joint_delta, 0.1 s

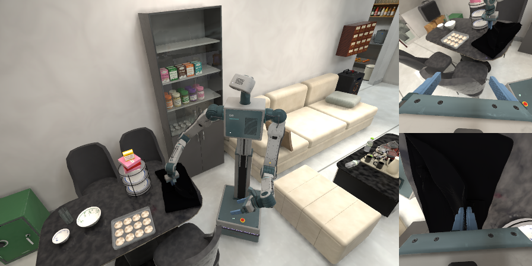R joints -7 44 96 39 -94 -41, 398 -536 885, -10 -10 -99, 71 -71 0, 5. L joints 35 -5 78 54 -102 -90, 665 27 1099, 1 -83 -56, -94 19 -29, 110. Torso joints 915. Camera 1448 114 2162, -79 -28 -55, -29 96 -8

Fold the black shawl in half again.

R443544567539511554495 L499500502501500501500
